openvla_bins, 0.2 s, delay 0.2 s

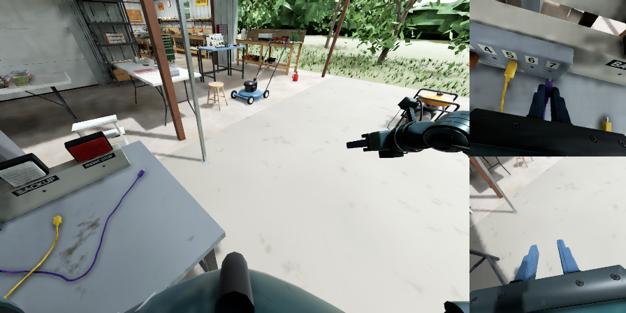R 391 -38 506, -10 4 99, 99 -9 11, 34. L -678 205 396, -46 30 84, 71 -45 54, 12. Base. Head 0 40. Camera 472, 0 -77 -64

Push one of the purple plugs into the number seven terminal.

128 128 128 128 128 128 78 125 127 129 128 128 128 0 128 128 128 128 128
